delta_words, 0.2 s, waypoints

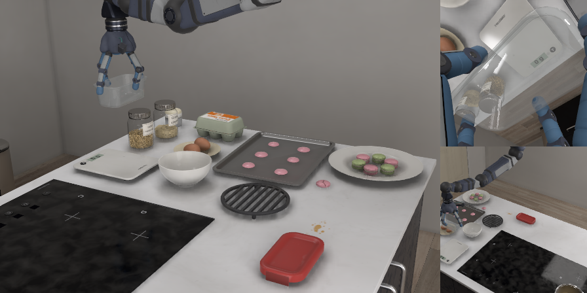R -284 388 1543, 0 100 0, -88 0 47, 78, tips 0 -49 146, 91 0 144, 0 46 146, -93 0 144. Base. Camera 651, 0 35 94, 100 1 0

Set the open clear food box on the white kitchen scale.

R down 45 tipaway 0 close 14t500511498i498500501m500484497r500500500 B500500500
